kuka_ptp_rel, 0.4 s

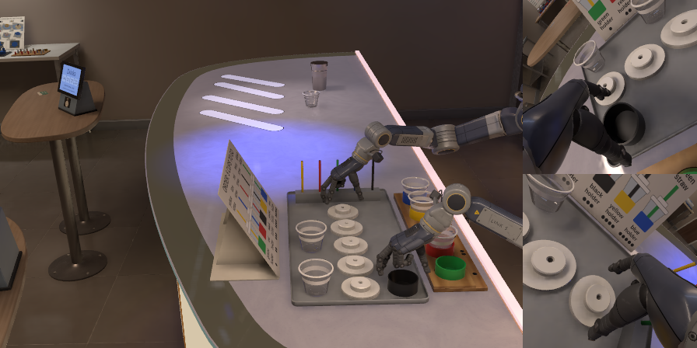R joints 27 68 -61 63 44 -68 21, 684 -179 61, 1 1 -100, 99 11 1, 96, tips 15 -12 123, 23 101 126, 6 106 125, -10 40 66, -21 39 60. L joints 51 57 -61 90 42 -79 18, 581 271 65, 0 0 -100, -100 6 0, 96, tips 15 12 123, 23 -104 125, 6 -106 125, -10 -40 66, -22 -39 60. Torso joints 622. Base. Camera 905 1629 917, 2 -92 -39, -100 -1 -4

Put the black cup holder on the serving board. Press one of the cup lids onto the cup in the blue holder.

R: PTP_REL {A1 -0.08, A2 -0.01, A3 0.09, A4 -0.46, A5 0.42, A6 0.35, A7 -0.83}
L: PTP_REL {A1 -0.10, A2 0.02, A3 0.03, A4 -0.14, A5 -0.03, A6 0.07, A7 -0.03}
